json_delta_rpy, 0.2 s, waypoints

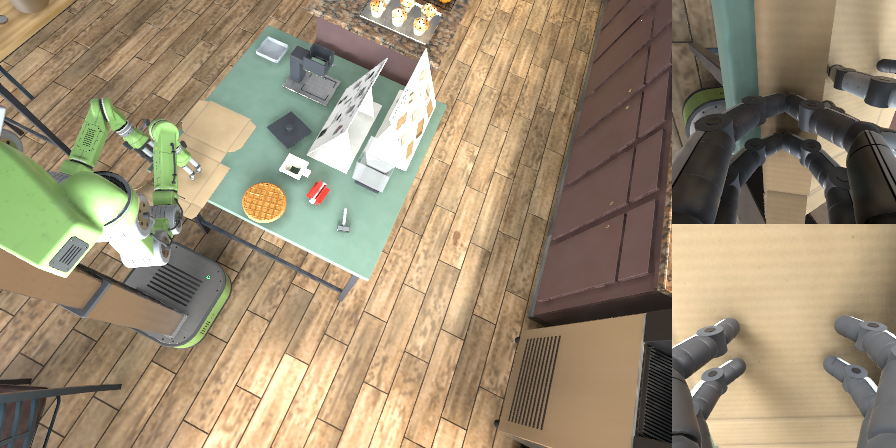R 427 26 777, 1 1 -100, -1 100 0, 72, tips 19 -41 147, 18 47 146, -18 41 147, -18 -41 146. L 412 138 788, 0 -53 -85, 1 -85 53, 0, tips 18 5 145, 18 -4 146, -18 -5 147, -18 4 146. Base. Camera -22 -723 2064, 38 7 -92, 43 -89 11

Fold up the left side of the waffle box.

{"right": {"position": {"x": -1.2, "y": -0.8, "z": -7.3}, "rotation": {"roll": -0.1, "pitch": 0.7, "yaw": 0.1}, "grip": 0.54, "thumb": {"thumb_x": 0.0, "thumb_y": 3.0, "thumb_z": -0.5}, "index": {"index_x": 0.0, "index_y": -4.1, "index_z": 0.0}, "middle": {"middle_x": 0.0, "middle_y": -4.5, "middle_z": -0.5}, "ring": {"ring_x": 0.0, "ring_y": 7.9, "ring_z": 0.2}}, "left": {"position": {"x": -0.5, "y": 14.1, "z": 0.5}, "rotation": {"roll": -0.2, "pitch": 0.0, "yaw": 0.5}, "thumb": {"thumb_x": 0.0, "thumb_y": -24.1, "thumb_z": -14.8}, "index": {"index_x": 0.0, "index_y": 35.3, "index_z": -25.6}, "middle": {"middle_x": 0.0, "middle_y": 37.4, "middle_z": -26.6}, "ring": {"ring_x": 0.0, "ring_y": -36.1, "ring_z": -26.0}}, "base": {"forward": 0.0, "left": -0.1, "turn_left": 0.0}}
